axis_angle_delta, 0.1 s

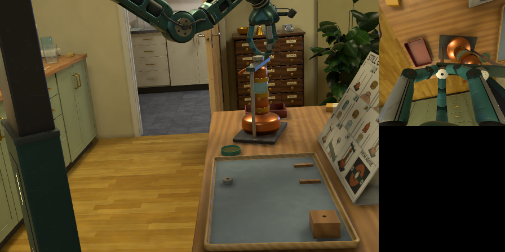R 651 -54 260, 0 0 -100, -99 -16 0, 20, tips 0 -17 152, 16 9 152, -16 10 152. Base. Camera -283 -1184 484, 46 83 -30, 86 -50 -9

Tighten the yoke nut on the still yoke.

position: -0.1 0.1 0.0; rotation: -0.11 0.08 -0.99 1.8; gripper: 0.5; thumb: 0.0 1.3 -0.6; index: -1.4 -0.9 -0.8; middle: 1.4 -0.8 -0.8
base: 0.0 0.0 0.0
